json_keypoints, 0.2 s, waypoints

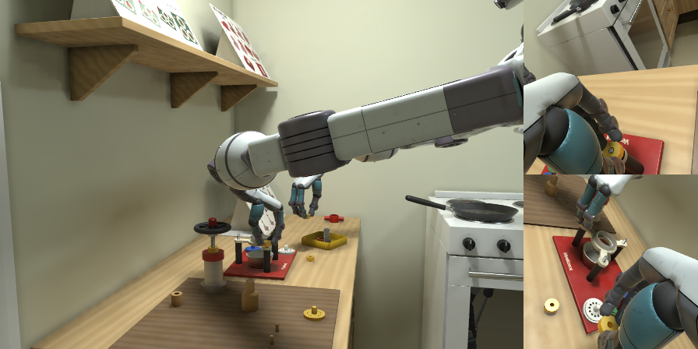R 686 -350 145, 0 0 -100, 61 79 0, 17, tips 21 38 153, 33 77 154, 8 75 154. L 732 -77 115, 0 -1 -100, 65 76 -1, 19, tips 21 -37 153, 34 -76 155, 9 -77 154. Base. Camera 281 1089 457, 37 -92 -12, -93 -37 -1
{"right": {"points": [686.0, -349.9, 265.2, 675.1, -364.4, 145.2, 697.6, -335.1, 145.2], "thumb": [21.0, 38.5, 153.0], "index": [33.3, 76.6, 154.1], "middle": [8.4, 75.1, 154.0]}, "left": {"points": [732.1, -75.6, 234.6, 744.6, -62.4, 114.4, 719.5, -91.7, 114.8], "thumb": [21.2, -37.5, 152.6], "index": [33.9, -76.4, 155.2], "middle": [9.1, -76.5, 154.4]}, "base": [0.0, 0.0, 0.000]}

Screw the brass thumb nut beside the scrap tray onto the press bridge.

{"right": {"points": [685.2, -349.4, 264.4, 678.8, -358.0, 144.4, 692.0, -340.7, 144.5], "thumb": [21.6, 50.7, 149.9], "index": [32.6, 69.3, 151.6], "middle": [8.3, 70.1, 152.0]}, "left": {"points": [732.0, -77.4, 234.6, 741.3, -69.4, 114.7, 722.8, -84.1, 114.6], "thumb": [22.4, -49.0, 149.5], "index": [32.5, -68.6, 152.9], "middle": [8.8, -70.5, 152.0]}, "base": [0.1, 0.0, 0.000]}
